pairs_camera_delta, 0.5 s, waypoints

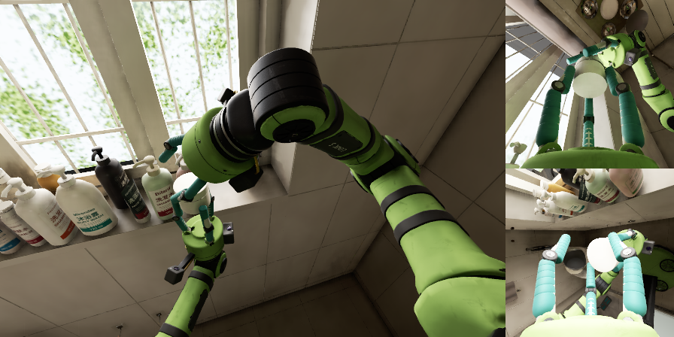R -115 11 359, -64 33 70, 70 -15 70, 65. L -103 56 390, 0 -75 -66, 60 53 -60, 53. Camera 550, 0 -76 -65

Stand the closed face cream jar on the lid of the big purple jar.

R: position x=+0 y=-1 z=-2 rotation rx=-0.6 ry=+0.9 rz=+0.6 grip=-17 | L: position x=-1 y=-1 z=+0 rotation rx=-0.4 ry=-0.6 rz=-0.7 grip=+32
